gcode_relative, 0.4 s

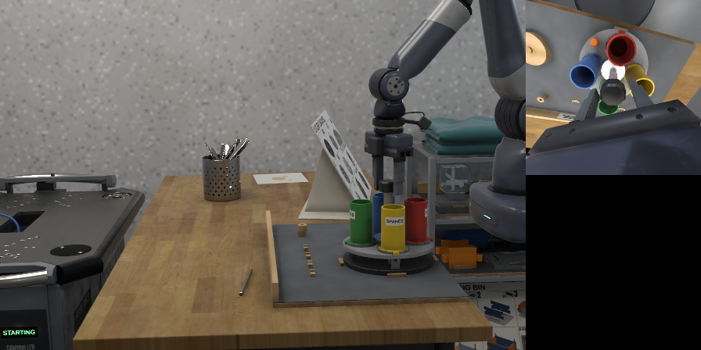R 390 61 183, 0 0 -100, -45 89 0, 56. Base. Camera 752 1704 534, -5 -98 -19, -100 6 -3

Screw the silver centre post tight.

G91 G1 X-0.2 Y-0.1 Z-0.4 A0.0 B0.0 C17.7 S56.5
